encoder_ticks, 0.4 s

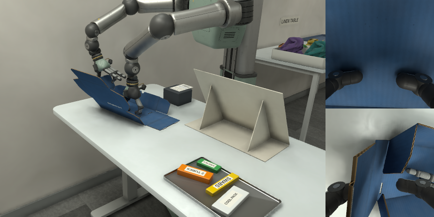R joints 89 30 -118 63 -68 37 -11, 557 -225 839, -30 30 -90, -64 63 43, 39, tips 0 -29 129, 23 101 130, 0 28 131, -23 100 131. L joints 84 5 -119 83 -59 -3 107, 483 -3 753, 1 -1 -100, -46 89 -1, 40, tips 0 29 128, 23 -102 130, 0 -29 130, -23 -101 130. Torso joints 746. Base. Camera 822 1363 1361, -32 -87 -38, -94 34 2
3062,2385,703,2767,1273,2466,1927,39,0,-29,129,23,101,130,0,28,131,-23,100,131,2999,2100,691,2994,1377,2008,3260,40,0,29,128,23,-102,130,0,-29,130,-23,-101,130,746,0,0,2048

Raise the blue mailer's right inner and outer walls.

3088,2383,718,2858,1270,2381,1962,39,0,-29,129,23,103,128,0,29,130,-23,103,128,2986,2091,682,2975,1382,2010,3252,63,0,35,132,23,-104,128,0,-46,138,-23,-103,128,745,0,0,2048
